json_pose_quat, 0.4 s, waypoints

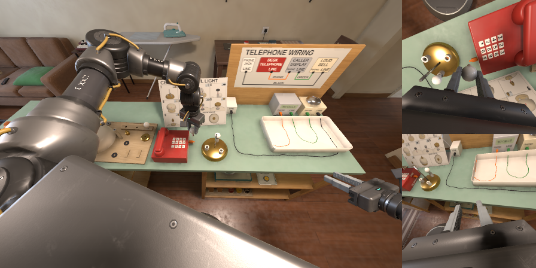R 450 -351 230, 59 50 -64, 64 -77 0, 35. L 505 227 173, 0 1 -100, 20 98 1, 33. Base. Head 22 53. Camera 119 27 707, 56 23 -80, 37 -93 0
{"right": {"position": [0.450, -0.351, 0.230], "rotation": [0.147, -0.851, -0.308, -0.400], "gripper": 0.035}, "left": {"position": [0.505, 0.227, 0.173], "rotation": [0.001, -0.099, -0.995, -0.005], "gripper": 0.033}, "base": [0.000, 0.000, 0.000], "head": [0.381, 0.921]}

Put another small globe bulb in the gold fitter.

{"right": {"position": [0.451, -0.351, 0.229]}, "left": {"position": [0.505, 0.147, 0.173], "rotation": [0.000, -0.021, -1.000, -0.003], "gripper": 0.031}}
